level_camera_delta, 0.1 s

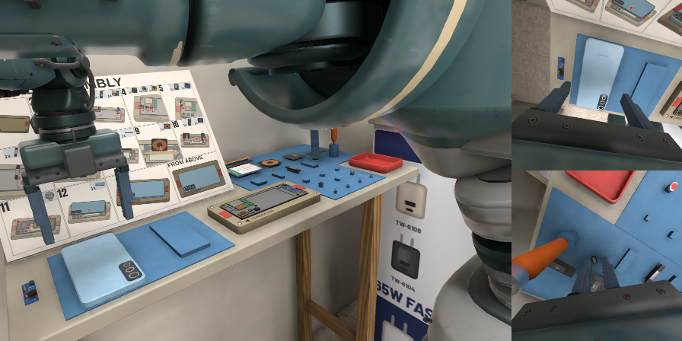R 151 241 886, 4 100 -1, -17 0 -99, 20. L -244 197 414, 0 100 0, 80 0 61, 92. Base. Camera 271, -2 31 95, 100 6 0

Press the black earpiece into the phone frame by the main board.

R502505503500500500500
